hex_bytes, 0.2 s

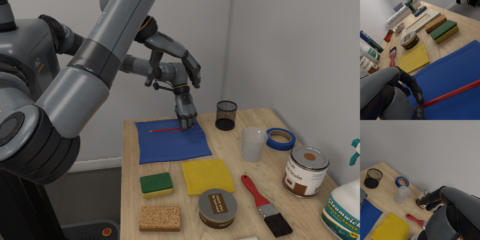R -22 298 632, 0 100 0, 99 0 16, 96, tips 17 -13 122, 29 106 124, 6 107 125, -18 107 121. L 13 601 838, -1 100 0, -38 0 92, 0, tips 17 -35 107, 24 -52 109, 6 -45 63, -13 -42 57. Camera 642, 0 55 83, 100 0 0

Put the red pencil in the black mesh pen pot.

8008008008008008000008008008008008008008008008008008008007818056F483173D800FFA800800800800800800800800800800800800
